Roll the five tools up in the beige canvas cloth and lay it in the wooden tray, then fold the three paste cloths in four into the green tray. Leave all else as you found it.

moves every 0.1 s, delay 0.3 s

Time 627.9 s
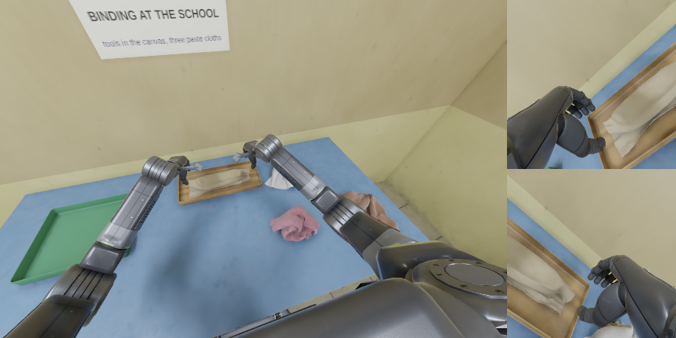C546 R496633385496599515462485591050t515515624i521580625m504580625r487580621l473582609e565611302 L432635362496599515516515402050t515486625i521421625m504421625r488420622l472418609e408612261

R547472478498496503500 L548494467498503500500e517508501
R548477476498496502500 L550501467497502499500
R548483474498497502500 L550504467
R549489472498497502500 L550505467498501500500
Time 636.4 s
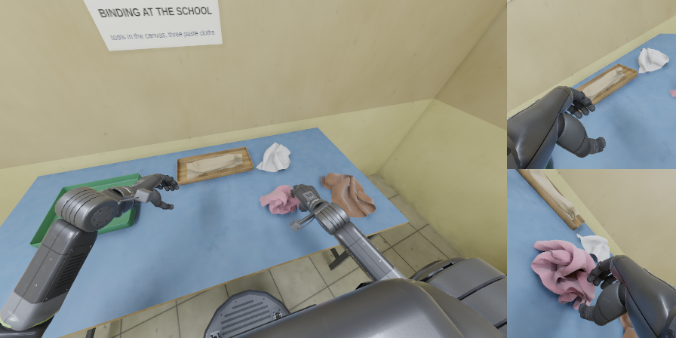C546 R544652346507594533465471589038t515520624i521572625m504574625r488574621l473576609e595622242 L434617325529594517507515401050t515486625i521421625m504421625r488420622l472418609e389613232

R500500501t500504500i500495500m500496500r500496500l500496500
Ri500495500m500496500r500496500l500495500
Rt500504500i500495500m500496500r500496500l500495500
Rt500504500i500495500m500496500r500496500l500495500
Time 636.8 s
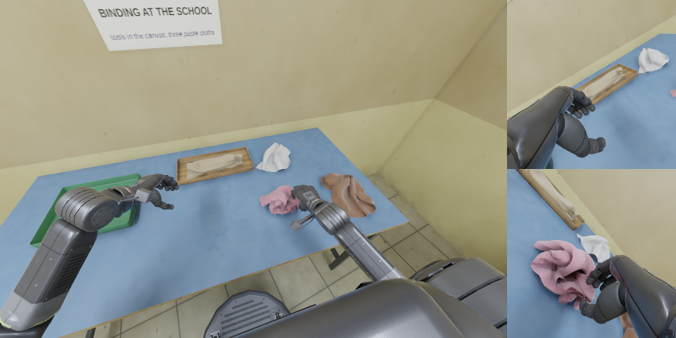C546 R544652346507594533465471589029t515523624i521567625m504569625r488569621l472571609e595622242 L434617325529594517507515401050t515486625i521421625m504421625r488420622l472418609e389613232

Rt500504500i500495500m500496500r500496500l500495500
Rt500504500i500495500m500496500r500496500l500494500
Rt500504500i500495500m500496500r500496500l500494500
Rt500504500i500494500m500496500r500496500l500494500
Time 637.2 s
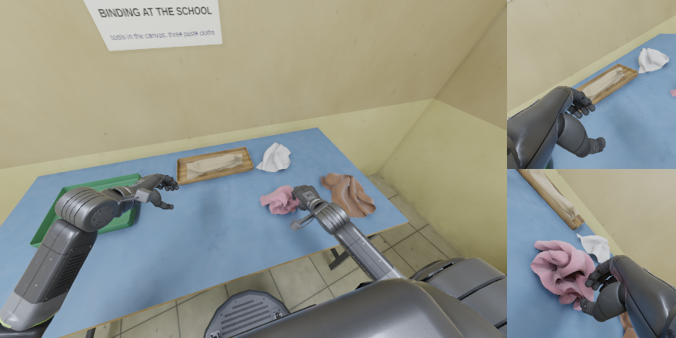C546 R544652346507594533465471589019t515528624i521561625m504564625r488564621l472565609e595622242 L434617325529594517507515401050t515486625i521421625m504421625r488420622l472418609e389613232

Rt499504500i500494500m500496500r500496500l500494500
Rt499504500i500494500m500495500r500496500l500494500
Rt500505500i500494499m500495500r500496500l500494500
Rt500505500i500494498m500495500r500496500l501494500
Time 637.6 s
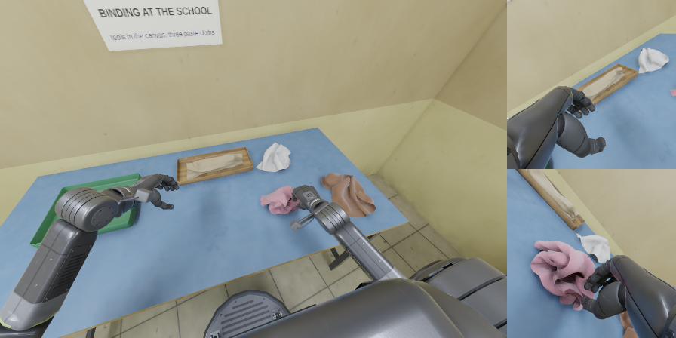C546 R544652346507594533465471589009t516533624i521555626m504559625r488559621l472558610e595622242 L434617325529594517507515401050t515486625i521421625m504421625r488420622l472418609e389613232

Rt500505500m500495500r500496500
Rt500507500m500495500r500496500
Rt500505499m500494499r500495500
Ri499497499m500496499r500495500
